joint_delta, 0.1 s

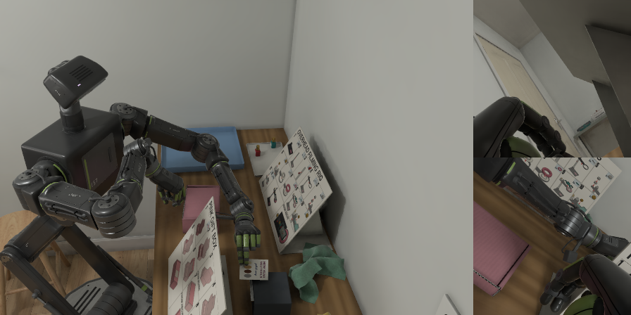R joints 100 15 -87 129 69 -89 92, 321 42 195, -8 -3 -100, 92 39 -9, 11, tips 15 34 124, 24 60 125, 6 60 125, -10 40 66, -22 39 59. L joints 67 23 -89 65 28 29 44, 615 -60 132, 36 -77 -53, -23 48 -85, 0, tips 15 -39 123, 23 -52 124, 6 -50 125, -10 -41 57, -21 -41 52. Torso joints 371. Base. Camera 904 -964 1142, -28 78 -56, 94 35 3

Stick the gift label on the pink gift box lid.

R500501500500500500500500t500500500i500500500m501501500r500500500l500500500 L505520500524499496505500t501494498i499504499m500502499r499500499l501500500 B500500500
